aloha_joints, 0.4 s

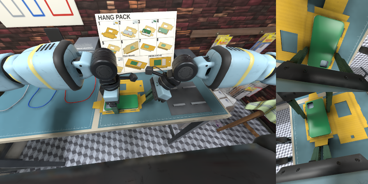R joints 125 45 -100 119 100 -50 -20, 444 -68 20, 1 56 -83, 100 -2 0, 9. L joints 125 25 -94 110 92 -87 -6, 446 65 14, 0 0 -100, -100 2 0, 89. Torso joints 350. Base. Head -6 52. Camera 208 -8 383, 61 -7 -79, -11 -99 0
[2.175, 0.440, -1.638, 1.920, 1.609, -1.518, -0.111, 0.80, 2.190, 0.791, -1.754, 2.084, 1.745, -0.865, -0.344, 0.08, 0.350, 0.000, 0.000, 0.000, -0.106, 0.906]

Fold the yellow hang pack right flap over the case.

[2.171, 0.439, -1.642, 1.919, 1.603, -1.513, -0.111, 0.80, 2.163, 0.816, -1.731, 2.087, 1.767, -0.829, -0.382, 0.09, 0.350, 0.000, 0.000, 0.000, -0.106, 0.906]
